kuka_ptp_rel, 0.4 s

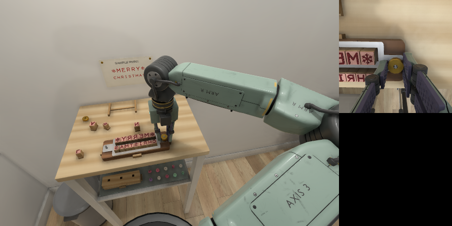R joints 78 108 -77 127 -67 89 50, 582 -63 44, 0 0 -100, 2 -100 0, 24. Torso joints 582. Base. Camera 237 -16 477, 72 -14 -68, -19 -98 0

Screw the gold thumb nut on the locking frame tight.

PTP_REL {A1 0.07, A2 0.63, A3 0.18, A4 -0.32, A5 0.59, A6 -0.21, A7 44.02}
GRIP(20.9)
SET_torso({t1 -2.4})
